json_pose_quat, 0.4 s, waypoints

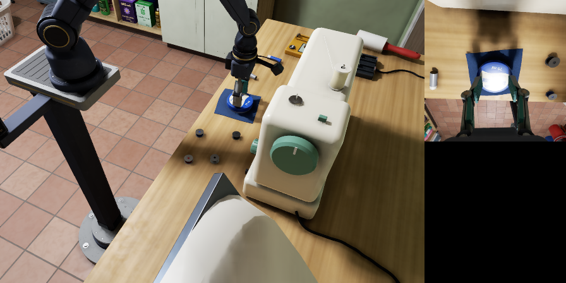R 481 221 892, 0 0 -100, 9 -100 0, 53. Camera 706 -486 1525, -27 60 -75, 91 42 1
{"arm": {"position": [0.481, 0.221, 0.892], "rotation": [0.001, 0.999, 0.043, -0.001], "gripper": 0.053}}

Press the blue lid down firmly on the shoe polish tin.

{"arm": {"position": [0.481, 0.222, 0.893], "gripper": 0.096}}
